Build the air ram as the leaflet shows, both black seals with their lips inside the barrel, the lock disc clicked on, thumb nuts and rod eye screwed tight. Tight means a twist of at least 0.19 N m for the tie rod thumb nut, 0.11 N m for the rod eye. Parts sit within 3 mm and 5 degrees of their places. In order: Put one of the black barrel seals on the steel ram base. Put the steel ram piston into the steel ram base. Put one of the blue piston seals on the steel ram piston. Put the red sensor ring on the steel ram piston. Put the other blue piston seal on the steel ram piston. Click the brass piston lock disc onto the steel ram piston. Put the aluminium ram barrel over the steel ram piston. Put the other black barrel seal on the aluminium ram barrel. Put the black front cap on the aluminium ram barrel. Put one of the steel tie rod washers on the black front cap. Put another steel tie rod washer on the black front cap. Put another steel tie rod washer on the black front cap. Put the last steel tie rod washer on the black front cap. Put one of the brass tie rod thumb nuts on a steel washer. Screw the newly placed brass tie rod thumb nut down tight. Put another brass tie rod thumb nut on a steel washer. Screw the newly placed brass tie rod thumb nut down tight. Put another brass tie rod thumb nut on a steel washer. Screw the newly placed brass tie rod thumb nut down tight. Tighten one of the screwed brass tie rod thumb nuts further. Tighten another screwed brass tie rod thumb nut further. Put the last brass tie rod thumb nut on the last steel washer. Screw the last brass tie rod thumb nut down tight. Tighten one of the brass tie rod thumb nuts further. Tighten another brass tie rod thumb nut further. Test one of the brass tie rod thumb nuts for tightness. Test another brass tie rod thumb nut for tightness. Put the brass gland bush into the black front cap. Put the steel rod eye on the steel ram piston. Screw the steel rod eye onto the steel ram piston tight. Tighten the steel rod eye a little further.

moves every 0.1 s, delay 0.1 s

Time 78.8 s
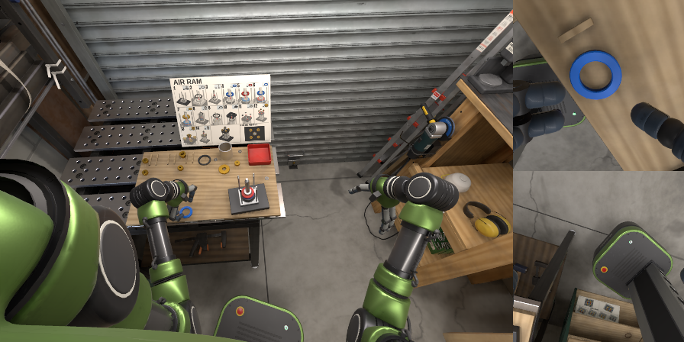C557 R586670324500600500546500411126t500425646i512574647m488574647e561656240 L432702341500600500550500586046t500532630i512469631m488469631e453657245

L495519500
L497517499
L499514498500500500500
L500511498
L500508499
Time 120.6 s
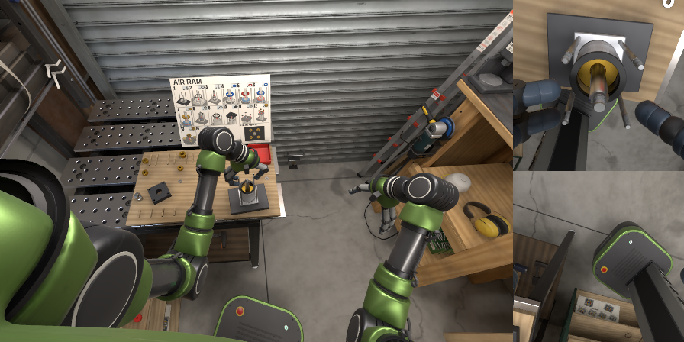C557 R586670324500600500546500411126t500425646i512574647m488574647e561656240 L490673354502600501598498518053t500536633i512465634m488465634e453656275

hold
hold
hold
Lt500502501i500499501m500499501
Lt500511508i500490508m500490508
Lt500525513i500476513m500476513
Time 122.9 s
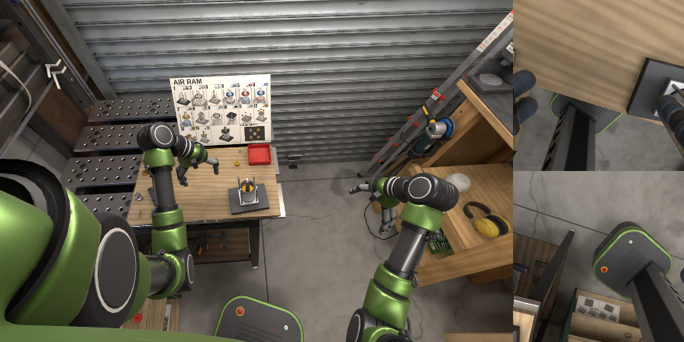C557 R586670324500600500546500411126t500425646i512574647m488574647e562656240 L446673358502600500594498534094t500555645i512444647m488444647e445656275

L421526505500489502500t500499500i500503500m500503500
L424530504500490502500t500495500i500504500m500504500
L430532504500491502500t500504500i500500499m500500499
L442533503500493501500
L455532502500495501500i500499500m500499500
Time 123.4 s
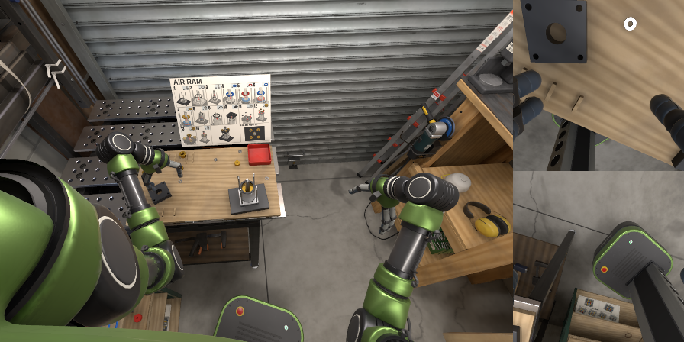C557 R586670324500600500546500411126t500425646i512574647m488574647e562656240 L413685360501600500588499548085t500551645i512448647m488448647e436654279

L471528501500496501500
L484522500
L494513500
hold
hold
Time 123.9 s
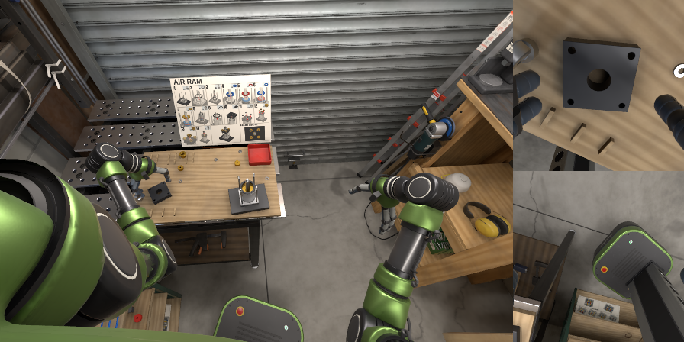C557 R586670324500600500546500411126t500425646i512574647m488574647e562656240 L400696361501600500585499553090t500554646i512447647m488447647e432653281

hold
hold
hold
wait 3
L502505498
L503512498500500501500
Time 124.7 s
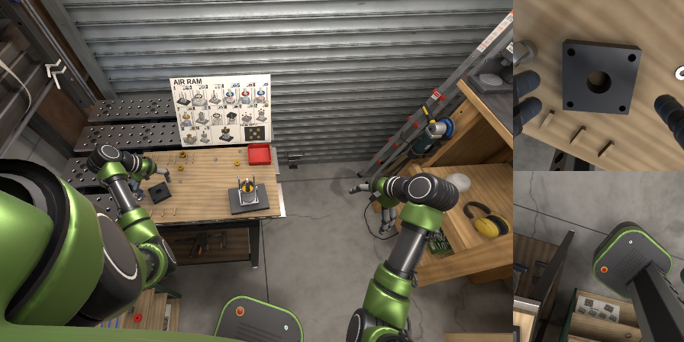C557 R586670324500600500546500411126t500425646i512574647m488574647e562656240 L400697361500600500585500553090t500554646i512447647m488447647e432653281

L503519498
L501522498
L500519498
L500514499
L500510499
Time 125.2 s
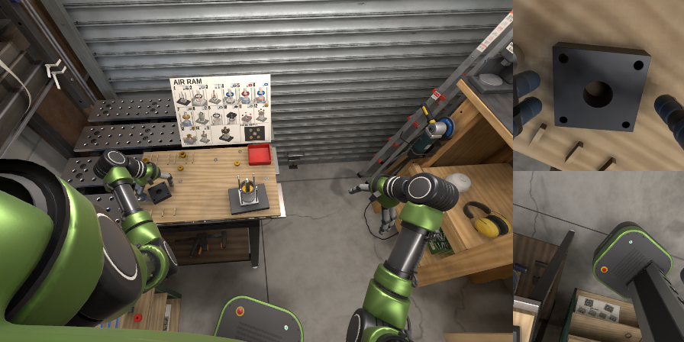C557 R586670324500600500546500411126t500425646i512574647m488574647e562656240 L401705361500600500585500553090t500554646i512447647m488447647e433654280

L501507499
L501504499
hold
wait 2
Lt500496500i500505500m500505500
hold
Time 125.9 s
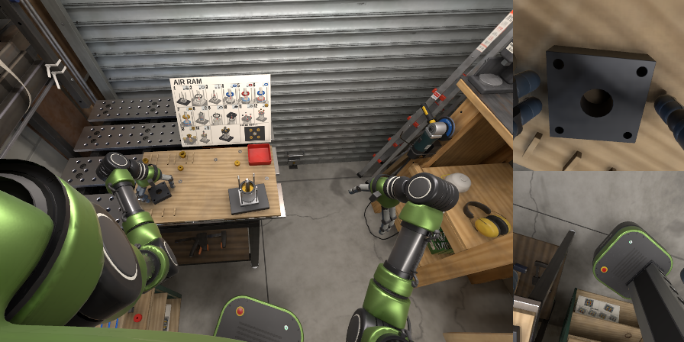C557 R586670324500600500546500411126t500425646i512574647m488574647e562656240 L401708361499600500585500553090t500554646i512447647m488447647e433654279

Lt500496500i500505500
Lt500496500i500505500m500505500
Lt500496500i500505500m500505500
Lt500495500i500505500m500505500
Lt500495500i500505500m500505500
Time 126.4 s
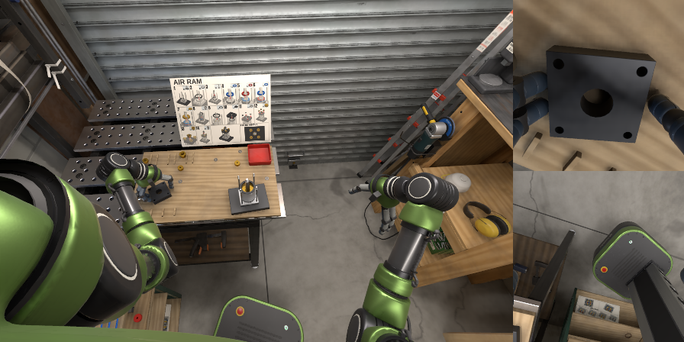C557 R586670324500600500546500411126t500425646i512574647m488574647e562656240 L401708361500600500585500553077t500548646i512454647m488454647e434654279

Lt500495500i500501500m500505500
Lt500495500i500499500m500499500
Li500503500m500503500
Lt500488498i500510499m500510499
Lt500480497i500517498m500518498
Lt500478496i500519498m500519498
L500499498t500477495i500520497m500521497
L500496498
L500491498
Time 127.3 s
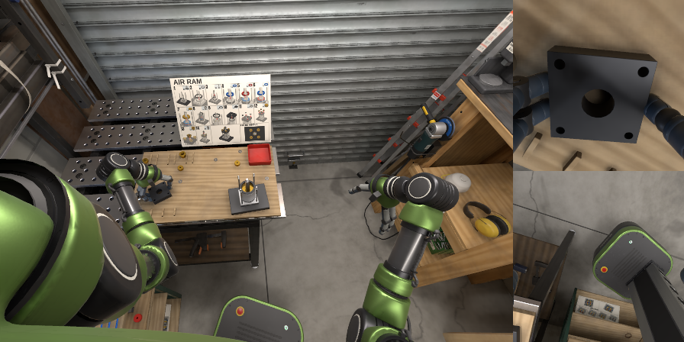C557 R586670324500600500546500411126t500425646i512574647m488574647e562656240 L401708361499600500585501553066t500541645i512458646m488458647e434654279

L503481499
L509469499501502500500
L522458498500504500500
L538451496500505500500
L553451494500507500500
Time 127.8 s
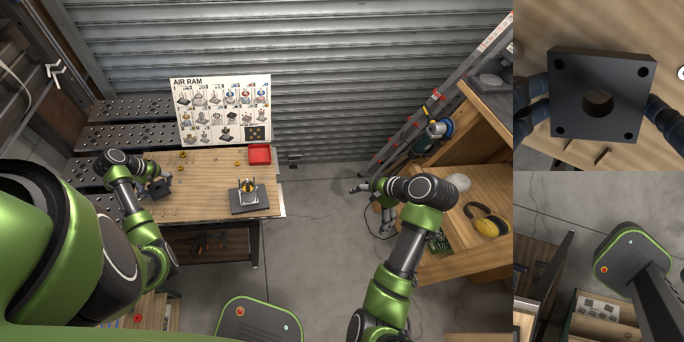C557 R586670324500600500546500411126t500425646i512574647m488574647e562656239 L404699361500600500586500551066t500541645i512458646m488458647e435654279

L564454494500508499500
L570460493500509499500
L573464493500510499500
L574468493500510499500
L575471493500510499500
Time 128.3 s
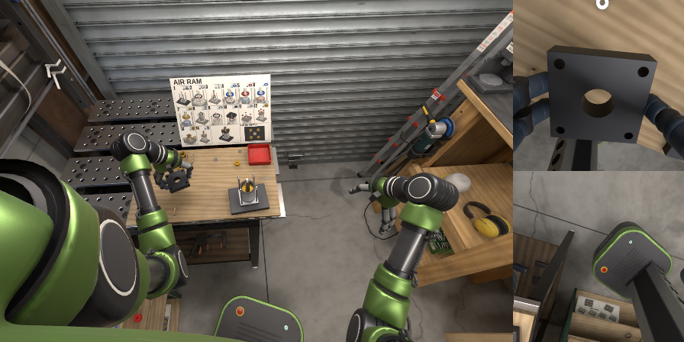C557 R586670324500600500546500411126t500425646i512574647m488574647e561656240 L433679359499600501592500540066t500541645i512458646m488458647e443656275

L576473493500510499500
L577476493500510499500
L578478493500510499500
L578481493500509499500
L573484493500508499500
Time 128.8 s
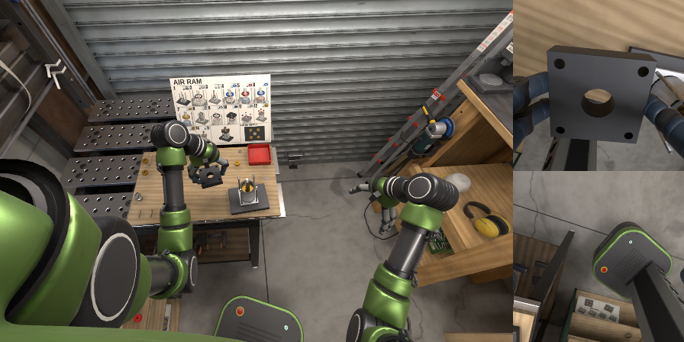C557 R586670324500600500546500411126t500425646i512574647m488574647e561656240 L462670356499600501596500527066t500541645i512458646m488458647e448656275

L565488494500506499500
L551493495500504499500
L536499496500503499500
L522501498
L510501498
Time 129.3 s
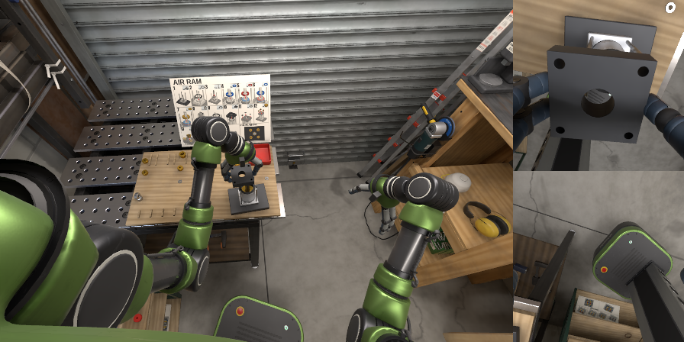C557 R586670324500600500546500411126t500425646i512574647m488574647e561656239 L487666354500600500598500519066t500541645i512458646m488458647e453655278

hold
L500499499
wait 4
L499499499
hold
hold
L499500499
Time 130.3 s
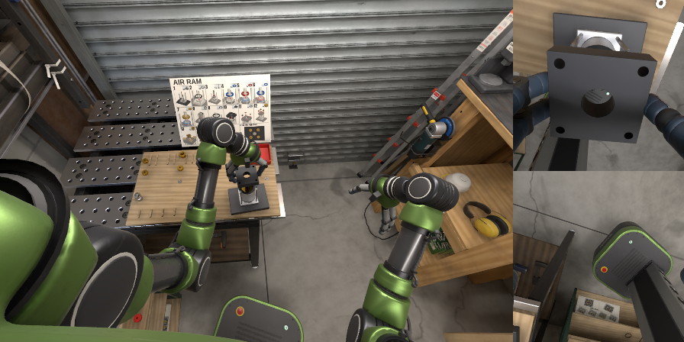C557 R586670324500600500546500411126t500425646i512574647m488574647e561656239 L490666354500600501598500518066t500541645i512458646m488458647e454655278

L499502499
L499504498
L499505498
L499506498499500500500
L499506498
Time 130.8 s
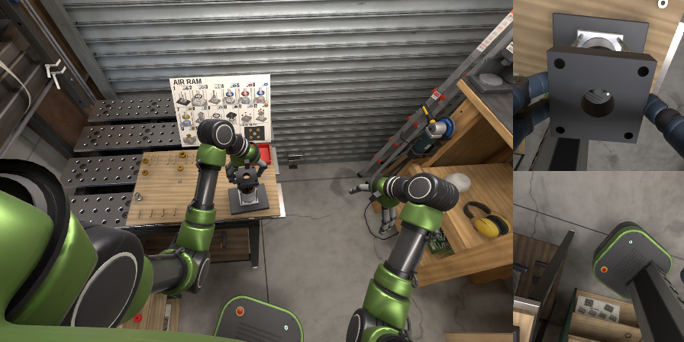C557 R586670324500600500546500411126t500425646i512574647m488574647e561656239 L490668354500600501598500518066t500541645i512458646m488458647e454655278

L500506498
L500506499
L500505499
L500505499
L499505499
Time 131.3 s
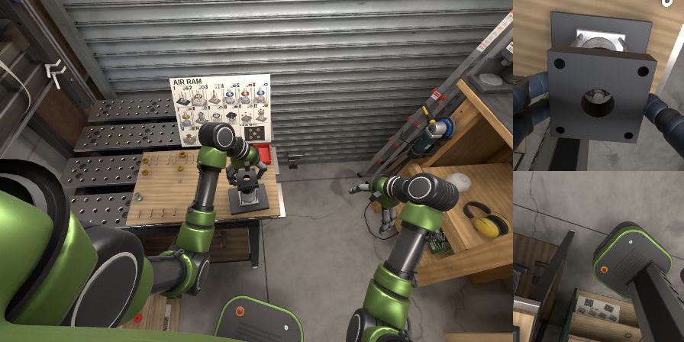C557 R586670324500600500546500411126t500425646i512574647m488574647e561656239 L490671354500600500598500518066t500541645i512458646m488458647e453655276

L499506498
L499506499
L500506499
L500505499
L499505499
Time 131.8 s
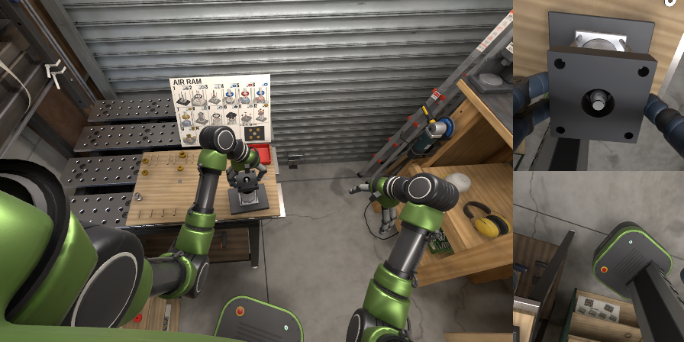C557 R586670324500600500546500411126t500425646i512574647m488574647e561656240 L490674354500600499598500518066t500541645i512458646m488458647e453656275

L499505498
L499506498
L500506498
L499506499
L499506499
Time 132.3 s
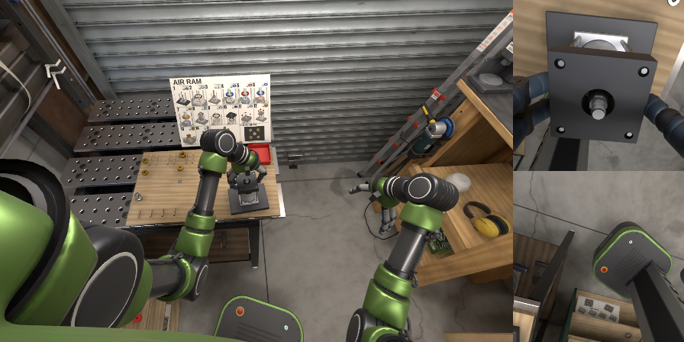C557 R586670324500600500546500411126t500425646i512574647m488574647e561656240 L490677354500600500598500518066t500541645i512458646m488458647e453656274

L499505499
L499506499
L499505499
L499505499
L499505499
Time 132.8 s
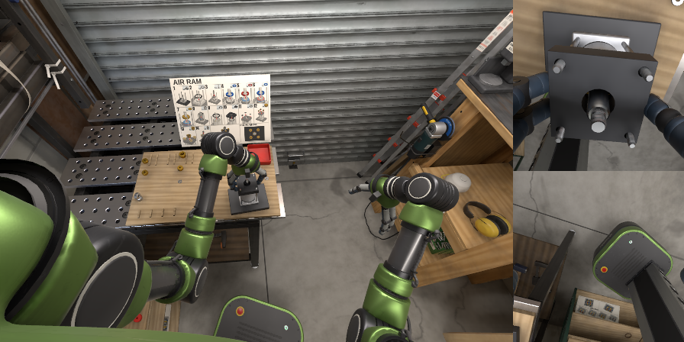C557 R586670324500600500546500411126t500425646i512574647m488574647e561656240 L490680354500600499598500518066t500542645i512458646m488458647e452656273

hold
L499502499
hold
hold
L499499499
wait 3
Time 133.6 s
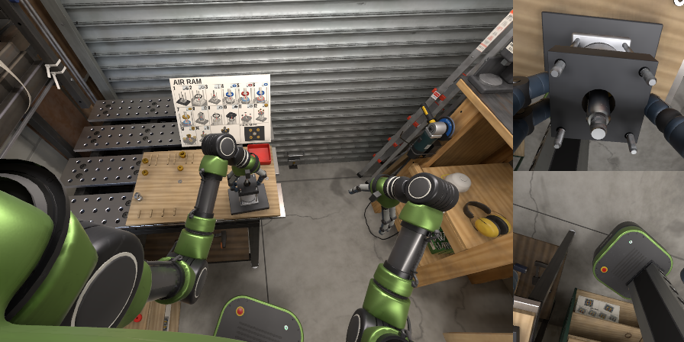C557 R586670324500600500546500411126t500425646i512574647m488574647e561656240 L490681354500600499598500518066t500542645i512459646m488459647e452656273

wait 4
Lt500484498i500513499m500514498
Lt500495500i500504500m500504500
Lt500501500i500499500m500499500
Lt500502500i500498500m500498500
Lt500503500i500496500m500496500
Lt500505500i500495500m500495500
Lt500510500i500492500m500492500
Lt500508500i500493500
Lt500504500
